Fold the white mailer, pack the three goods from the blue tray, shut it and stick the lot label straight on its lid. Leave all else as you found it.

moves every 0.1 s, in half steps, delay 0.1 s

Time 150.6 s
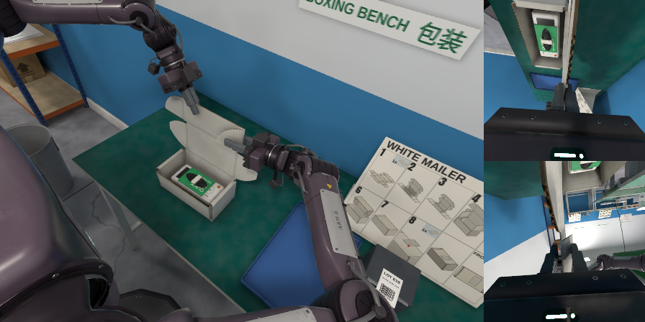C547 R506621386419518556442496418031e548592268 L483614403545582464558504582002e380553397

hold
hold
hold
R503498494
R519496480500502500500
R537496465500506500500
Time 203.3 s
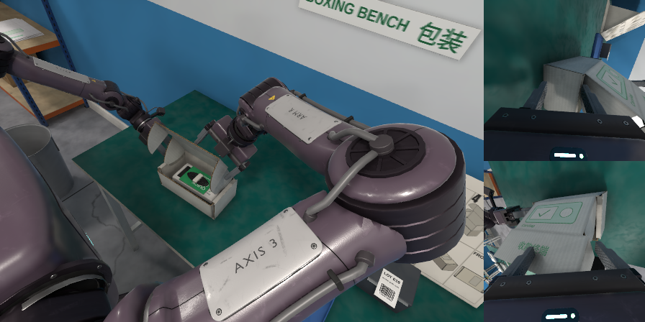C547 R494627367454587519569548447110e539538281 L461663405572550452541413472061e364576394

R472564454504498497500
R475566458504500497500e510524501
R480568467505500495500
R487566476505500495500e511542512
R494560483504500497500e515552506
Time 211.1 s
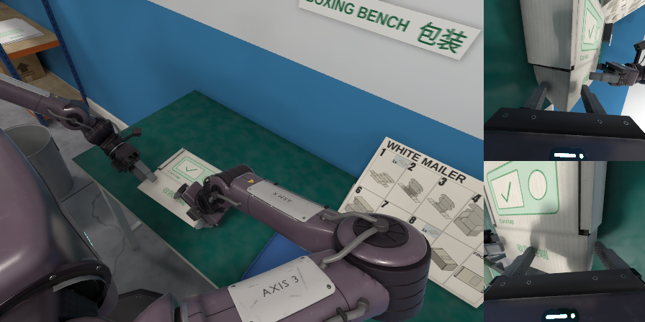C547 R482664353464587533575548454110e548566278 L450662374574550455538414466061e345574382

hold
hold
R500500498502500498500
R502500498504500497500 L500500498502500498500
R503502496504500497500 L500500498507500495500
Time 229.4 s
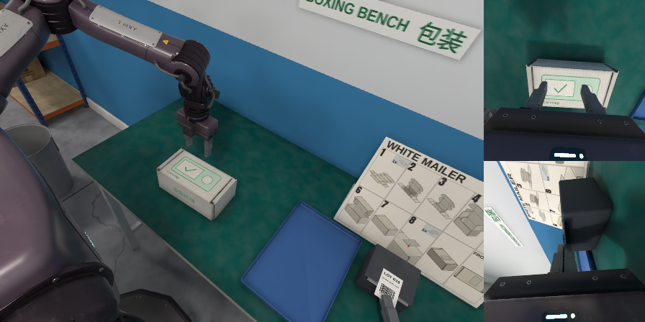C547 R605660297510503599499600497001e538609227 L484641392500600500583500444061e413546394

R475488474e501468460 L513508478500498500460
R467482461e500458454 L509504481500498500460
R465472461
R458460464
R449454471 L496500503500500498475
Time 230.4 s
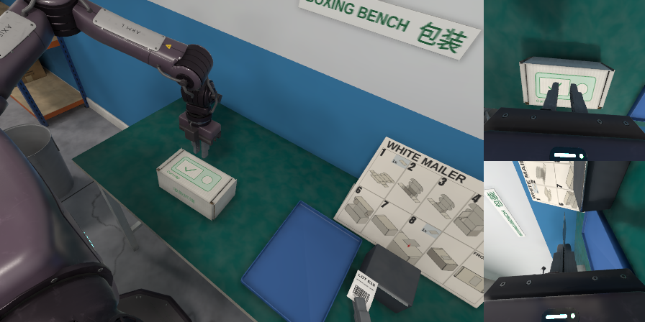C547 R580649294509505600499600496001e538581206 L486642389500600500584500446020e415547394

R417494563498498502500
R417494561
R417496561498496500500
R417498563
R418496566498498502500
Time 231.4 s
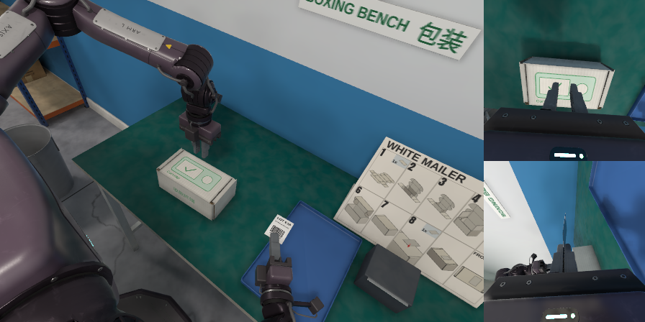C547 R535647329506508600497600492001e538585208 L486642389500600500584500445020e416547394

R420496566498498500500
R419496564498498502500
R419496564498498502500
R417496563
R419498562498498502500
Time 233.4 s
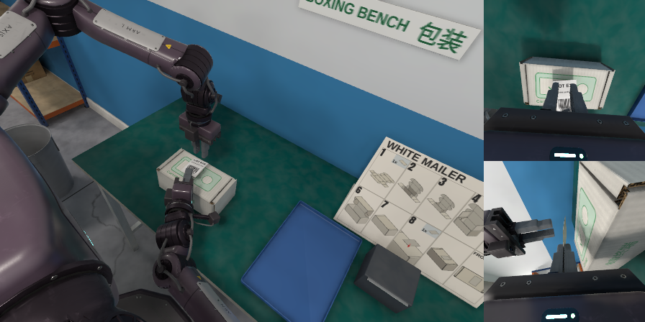C547 R479646375501512599494599488001e528626251 L486642389500600500584500445020e416547394

hold
hold
R497504506496512499500 L499508496
R497512510492522501500 L499520494
R495516509492522503500 L501524494
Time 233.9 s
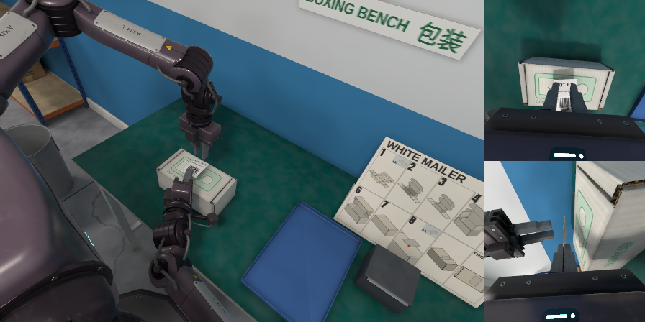C547 R479647375507514599493599486001e526628252 L486643388500600500584500445020e416548394

R497518506491516505500 L501522494
R500520502489508505500 L501522494
R500522500489504505500 L501522494
L501522496
R498502498498500502500 L500524500
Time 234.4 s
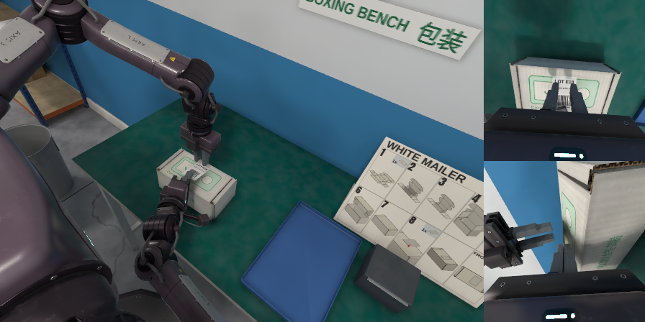C547 R478652377516523596488597478001e519633255 L486649388500600500584500445020e418551394

R498500498 L498526500
L498526498
L501522496
L501516496
L500510498
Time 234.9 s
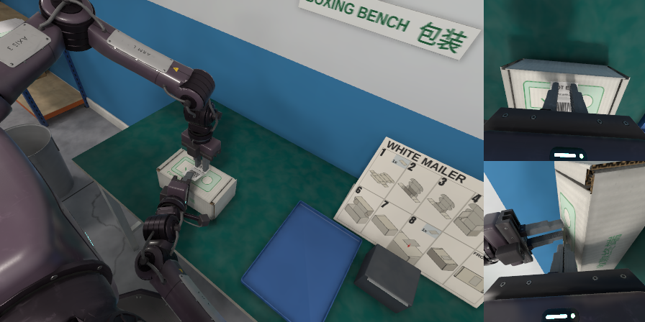C547 R478653377516525596487597477001e519633255 L486656388500600500584500446020e419555395

hold
hold
hold
hold
hold
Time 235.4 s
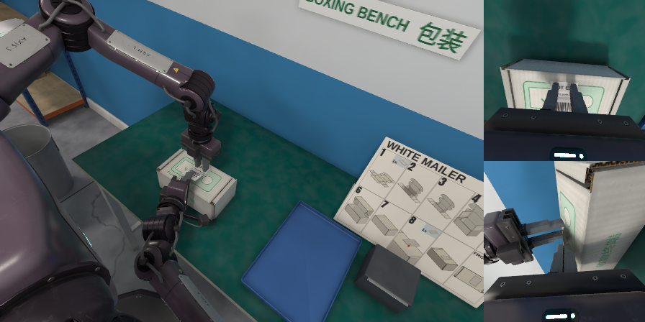C547 R478653377516524596487597477001e519633255 L486657388500600500584500446020e420555395

R502498500
hold
hold
hold
R500500500500500500509
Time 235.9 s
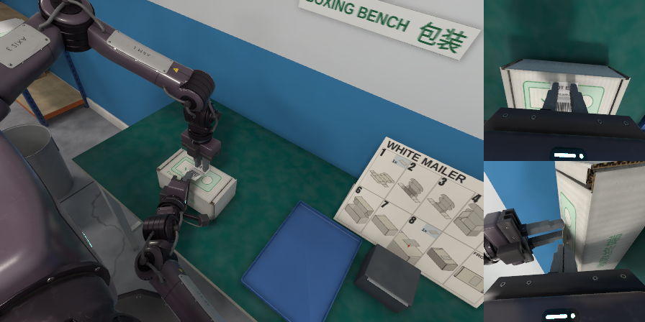C547 R478653377516524596487597478001e519633255 L486657388500600500584500446020e420555395

hold
hold
hold
hold
hold
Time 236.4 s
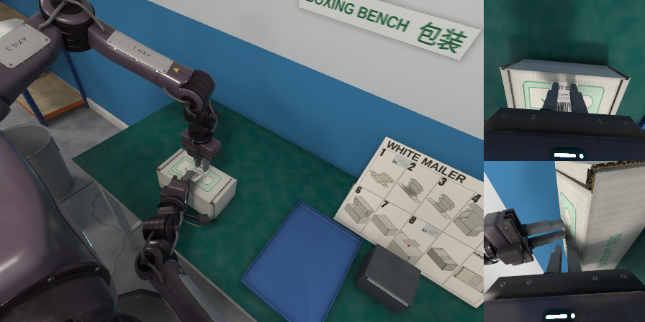C547 R478653377516524596487597477009e519633255 L486657388500600500584500446020e420555395

R499496494
R494492485
R489490474
R488494470
R494492467
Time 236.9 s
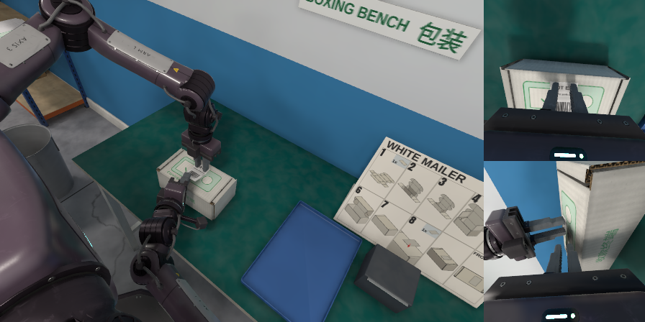C547 R477651373516524596487597477009e519633254 L486657388500600500584500446020e420555395

R503486460e515490476
R516478456e527480467
R530472454e534472458
R549470452e545460450 L495508491
R567472455 L489508480
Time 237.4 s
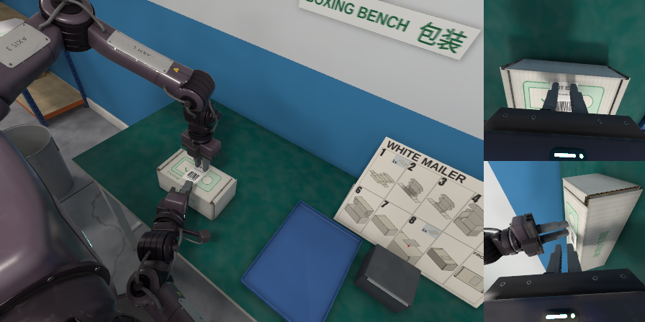C547 R480647363516525596487597477009e524629245 L486657388500600500584500446020e420555395

R578470458 L480506469
R583464457 L475506464
R583462457 L473506464
R581466456 L476506469
R563474468 L476504469498500502500
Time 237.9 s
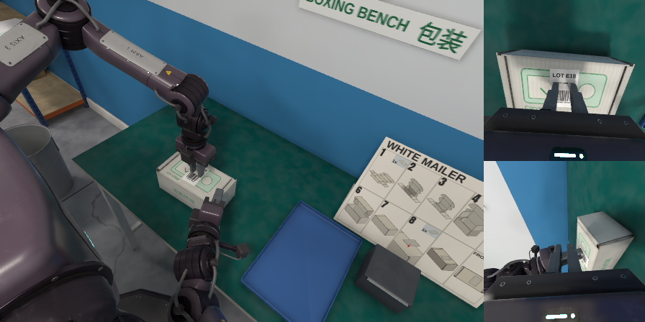C547 R504637350516524596487597478009e538609227 L483657381501600501584500445020e417555396

R530486486 L474506466e498496500
L479498473e500494498
L484486482
L484470498
L472458510
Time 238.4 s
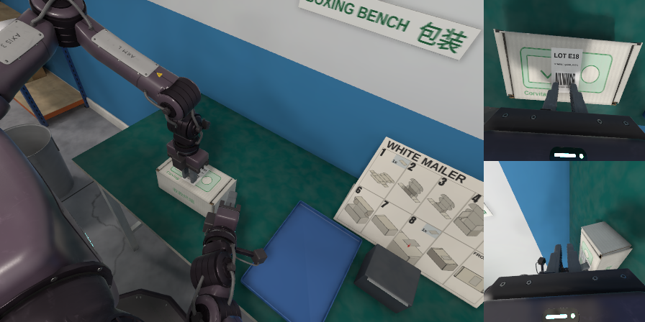C547 R510635347516524596487597477009e540599220 L478655375500600500584500445020e415554396

L455452522
L437450536
L426448540
L426446540
L426444538e416480491
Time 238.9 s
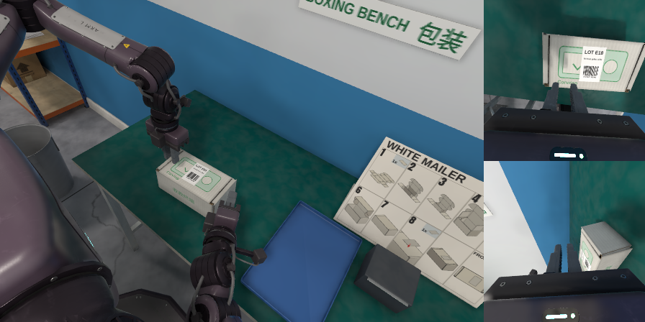C547 R510635347516524596487597477009e540599220 L465643382500600500584500445020e397548397

L426444538e418470481
L442458528e440476482
L472482512
L494496501
hold
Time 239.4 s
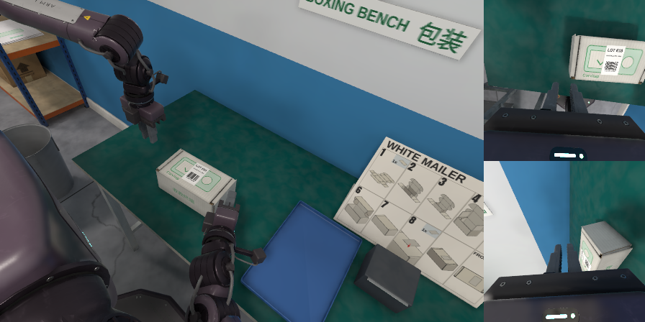C547 R510635347516524596487597477009e540599220 L449631391501600500584500445020e378543394

hold
hold
hold
R494498497
L498498498
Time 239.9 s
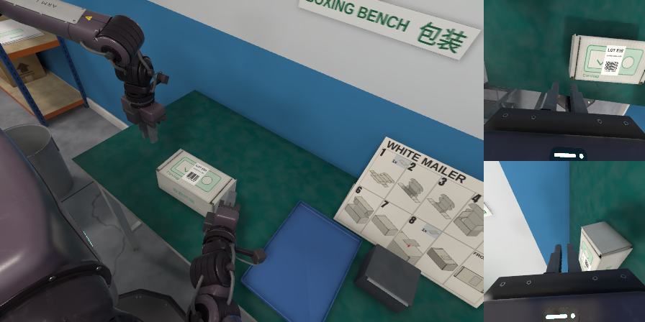C547 R510635347516524596487597477009e540599220 L450631390500600500584500445020e378543394

R498500498
hold
hold
R509492491500500500540 L487494504500500500540
R518486484500500500540 L476488511500500500540
R523484481502500500540 L474484515500500500540
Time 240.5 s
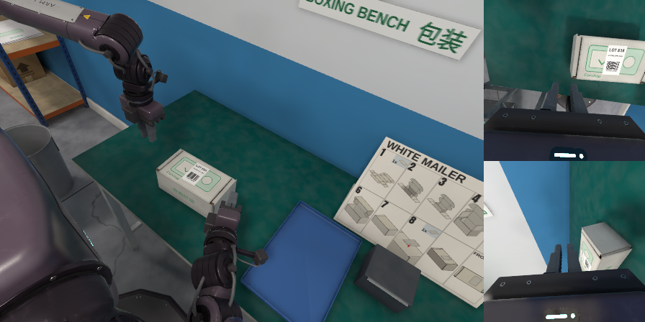C547 R512634346516525596487597477009e540598219 L448630391500600500584500445020e377543394

R522484483502500500540 L474486515500500500540
R524484485500500500540 L474486517500500500540
R522486485500500500540 L476486515500500500540
R513492490500500500540 L483492508500500500540
R503496496500500500540 L494498501502500500535
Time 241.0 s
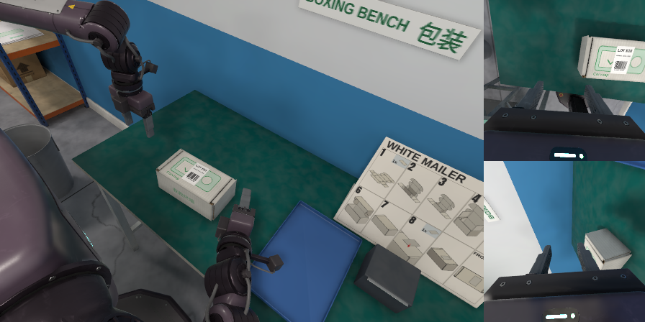C547 R518630342516524596487597478054e540589213 L441627396500600500584500445082e369545392

R500498498500500500540
R500498498500500500535
hold
hold
hold
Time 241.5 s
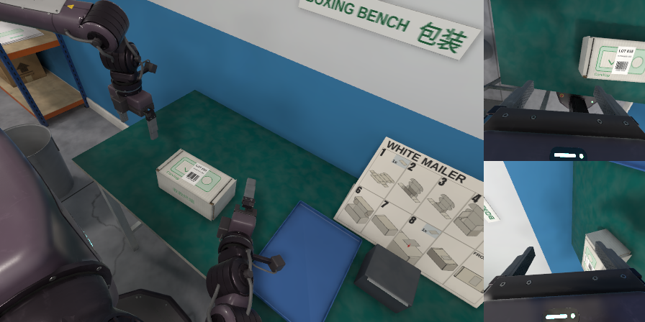C547 R518630342516524596487597478110e540588212 L441627396500600500584500445109e369545392

hold
hold
hold
hold
hold
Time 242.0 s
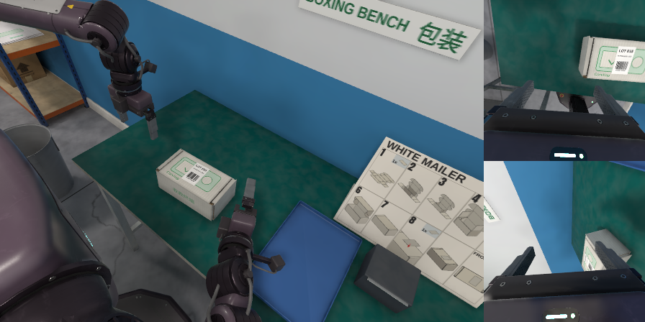C547 R518630342516524596487597478110e540588212 L441627396500600501584500445109e369545392

hold
hold
hold
hold
hold
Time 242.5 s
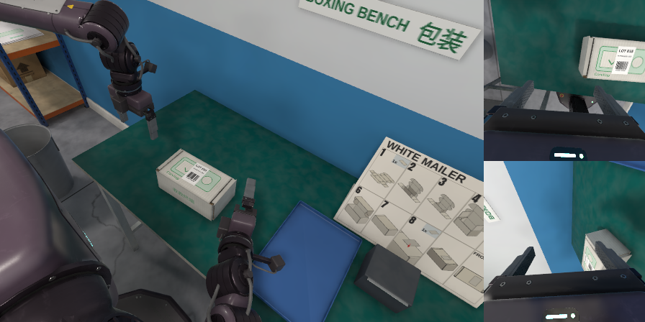C547 R518630342516524596487597478110e540588212 L441627396500600501584500445109e369545392

done
